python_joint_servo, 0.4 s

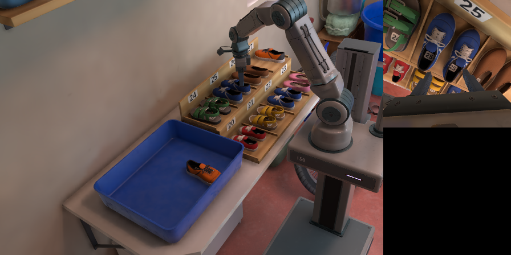R joints 82 25 -29 106 15 53 -61, -59 -466 187, 0 -1 -100, -83 -56 0, 71. Torso joints 609. Base. Camera 1201 318 1076, -59 -53 -61, -59 80 -12
arm.servo_j([1.424, 0.432, -0.501, 1.841, 0.258, 0.925, -1.067])
arm.gripper.move(0.071)
torso.move(0.609)
base.move(0.000, 0.000, 0.000)

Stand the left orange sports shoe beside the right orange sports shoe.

arm.servo_j([1.311, 0.347, -0.374, 1.938, 0.173, 0.884, -1.287])
